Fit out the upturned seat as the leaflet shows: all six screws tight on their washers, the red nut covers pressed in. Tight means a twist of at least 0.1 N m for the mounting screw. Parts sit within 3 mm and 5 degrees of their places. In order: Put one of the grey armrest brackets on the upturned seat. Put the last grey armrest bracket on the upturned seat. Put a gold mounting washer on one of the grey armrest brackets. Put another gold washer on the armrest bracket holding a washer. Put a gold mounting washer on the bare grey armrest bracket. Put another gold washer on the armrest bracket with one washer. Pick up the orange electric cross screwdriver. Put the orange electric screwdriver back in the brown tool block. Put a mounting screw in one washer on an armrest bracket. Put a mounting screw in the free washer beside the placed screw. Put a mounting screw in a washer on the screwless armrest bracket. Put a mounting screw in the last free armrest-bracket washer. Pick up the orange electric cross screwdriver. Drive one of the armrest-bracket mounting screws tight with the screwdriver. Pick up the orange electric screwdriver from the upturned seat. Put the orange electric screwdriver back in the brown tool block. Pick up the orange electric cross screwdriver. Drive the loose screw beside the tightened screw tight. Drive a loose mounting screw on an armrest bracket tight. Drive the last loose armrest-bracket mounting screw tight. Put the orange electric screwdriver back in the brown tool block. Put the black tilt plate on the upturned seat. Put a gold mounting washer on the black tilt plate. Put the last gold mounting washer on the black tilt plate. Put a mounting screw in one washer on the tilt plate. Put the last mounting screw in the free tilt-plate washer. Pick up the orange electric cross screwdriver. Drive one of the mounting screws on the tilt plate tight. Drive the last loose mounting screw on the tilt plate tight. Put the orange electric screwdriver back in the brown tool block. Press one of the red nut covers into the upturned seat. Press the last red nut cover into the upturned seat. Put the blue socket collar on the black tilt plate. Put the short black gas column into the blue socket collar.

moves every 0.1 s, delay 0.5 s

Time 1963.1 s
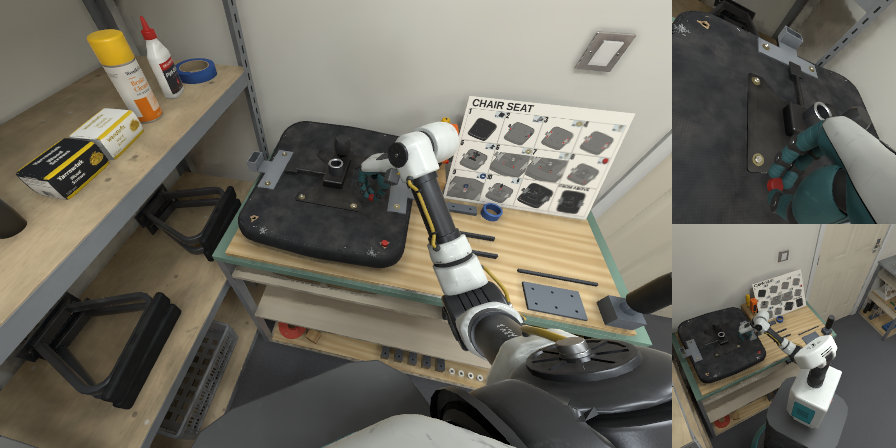C550 R522627380499600501423499563007t514535624i524558625m506557625r490543556l478542551e560616296 E480550

R480499502500490500500
R485499502500493500500
R492499501
R497498499501499500500
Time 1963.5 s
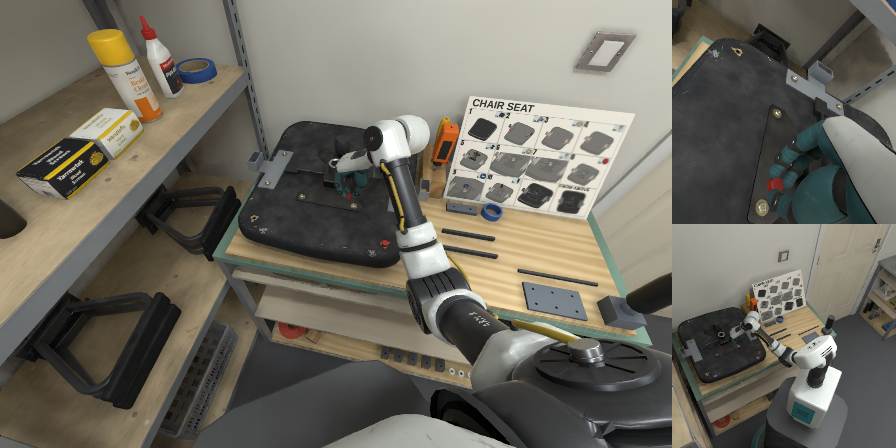C550 R508629382498600500410498543007t514535624i524558625m506557625r490543556l478542551e545614302 E480550

Rt501505499i499498499m500497499r500500501
Rl500499501
Rr500499502
R499499499 B500501504
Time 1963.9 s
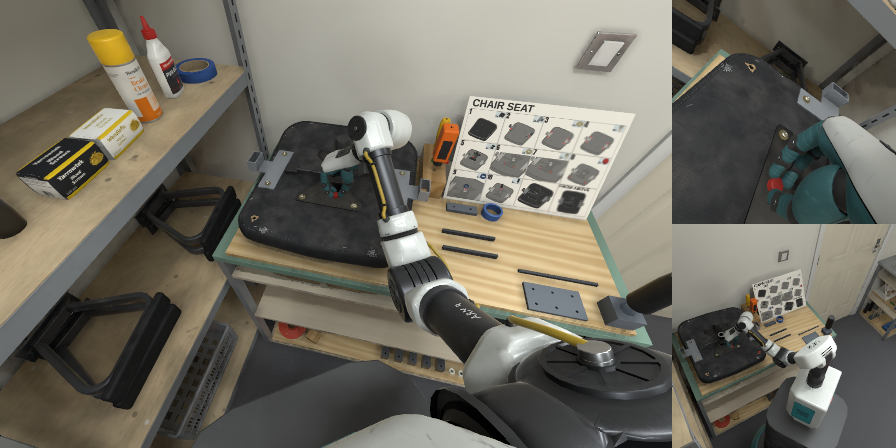C550 R500629384499600500405499531007t515535624i524558625m506557626r490543556l478542551e537611306 E480550

B500503517
B499505534
B499508549
B499510559
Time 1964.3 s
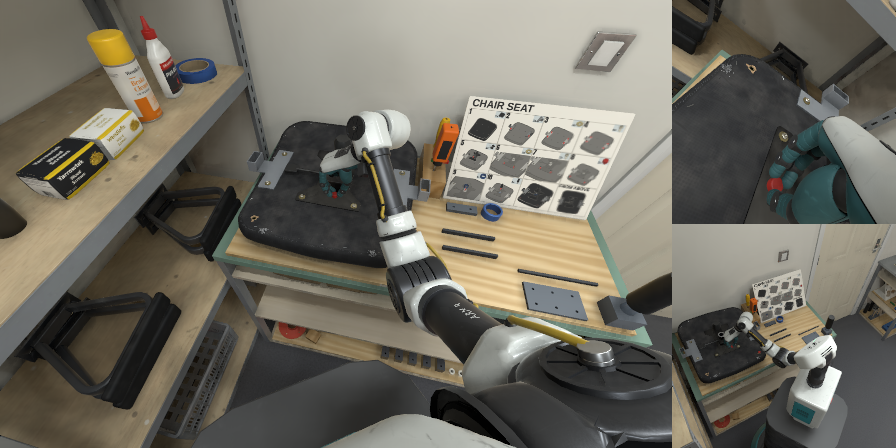C550 R500629384499600501405499531007t515535624i523559625m506557626r490543557l478541552e536611306 E480550

B499510562
B499510561
B499509552
B499506539
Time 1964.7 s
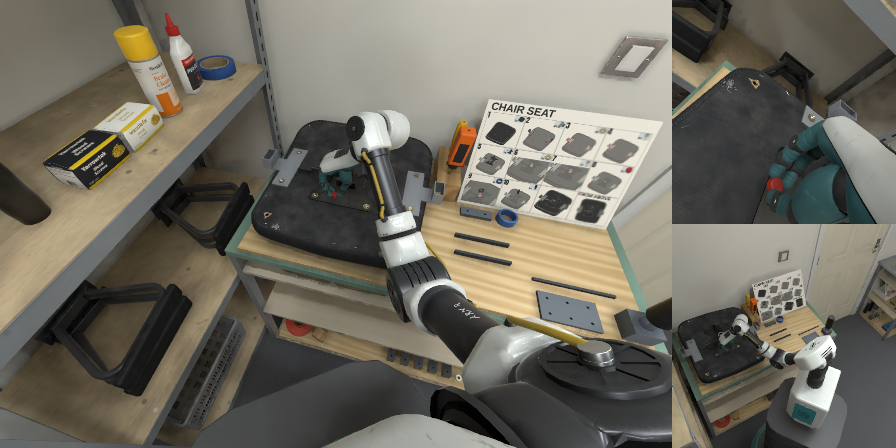C551 R500633382499600500405498530007t515535624i523559625m506556626r490542558l478541552e538614304 E480550

B499503522
hold
hold
hold
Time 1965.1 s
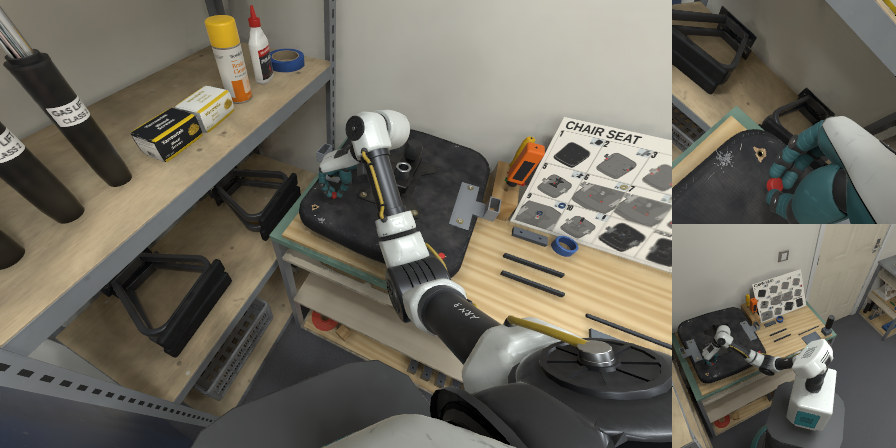C551 R497630386499600500404499529007t515535624i523559625m506556626r490542558l478541552e536612308 E480550

hold
hold
R499501499500498500500
R500505500500496500500
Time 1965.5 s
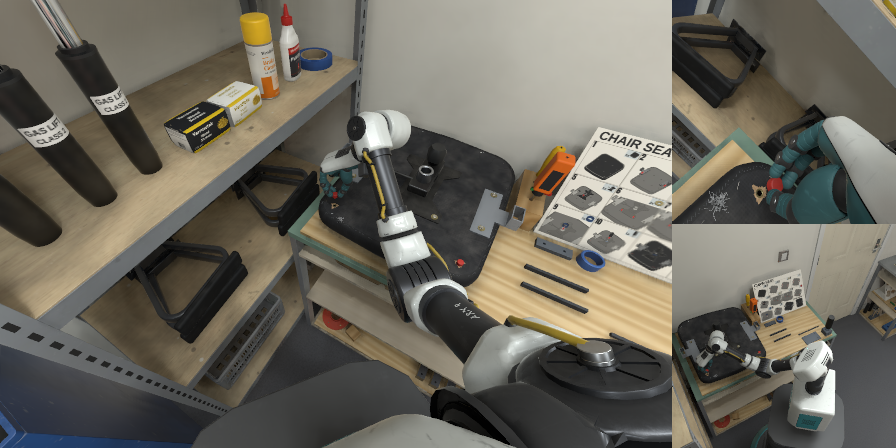C551 R501631384499600501405499531007t515535624i523559625m506556626r490542558l478541552e537613306 E480550

R500509501500495500500
R499510501500494501500
R499509501500495501500
R500506501500496500500
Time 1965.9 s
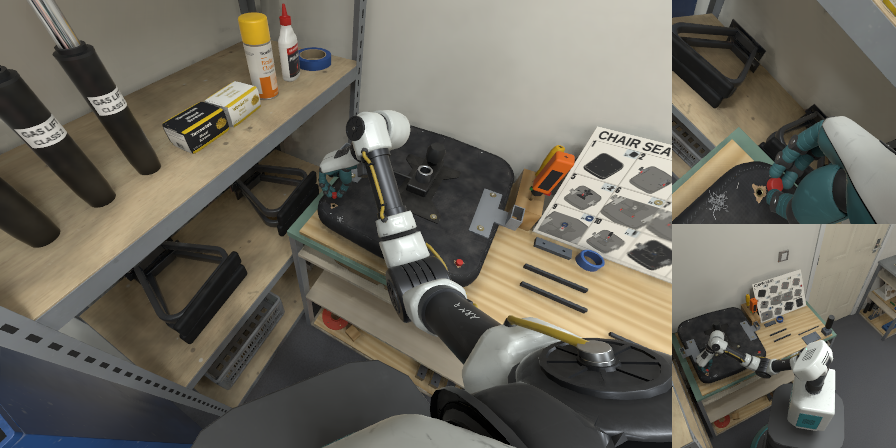C551 R503630384499600500405499531007t515535624i523559625m506556626r490542558l478541552e538612306 E480550

R500503499
hold
R499499498
hold
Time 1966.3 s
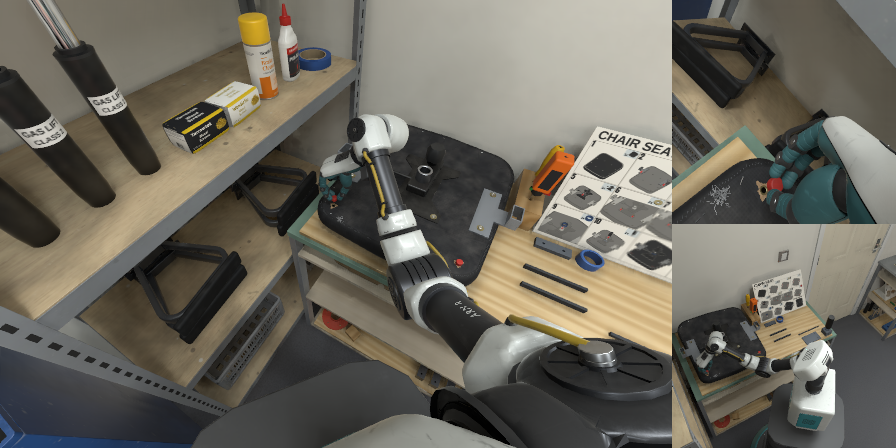C551 R503634385498600500403498524007t515535624i523559625m506556626r490542558l478541552e539611307 E480550

hold
hold
R498500500499500497500
R497501501498500494500
R496501501497500493500
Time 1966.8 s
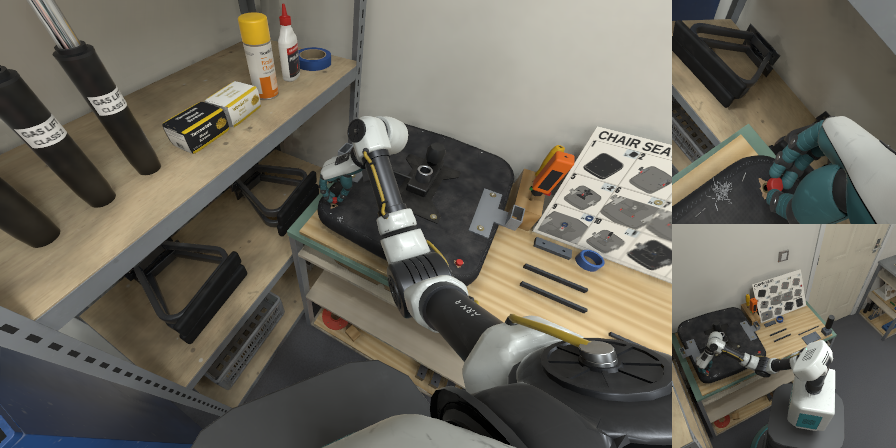C551 R503636385498600500402498521007t515535624i523559625m506556626r490542558l478541552e539610307 E480550

R497502501498500494500
R498502500498500495500
R499501500499500496500
R499500499
hold
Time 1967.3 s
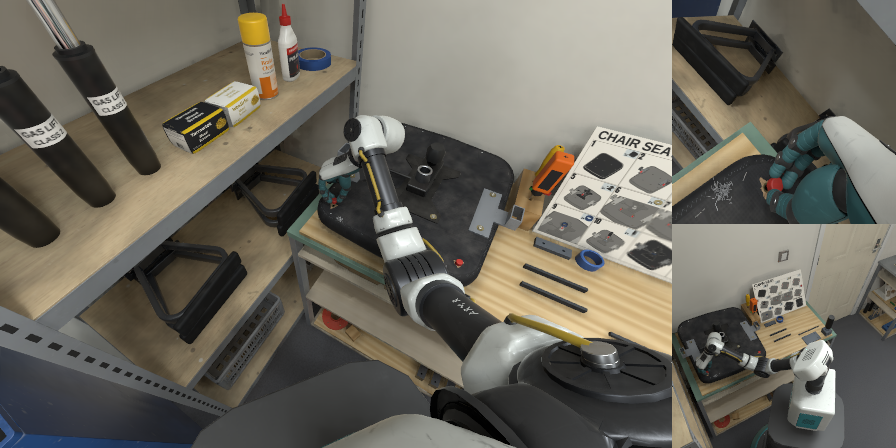C551 R502637385502600498402502521007t515535624i523559625m506556626r490542558l478541552e536609308 E480550

hold
hold
hold
R498499499
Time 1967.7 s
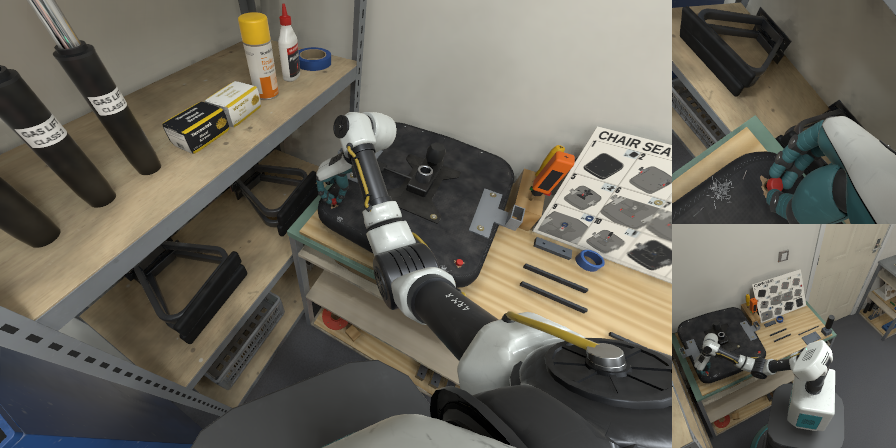C551 R502638386509599495403510521007t515535624i523559625m506556626r490542558l478541552e533607310 E480550

R498500498
hold
R499500499
R499500499
hold
R499499498
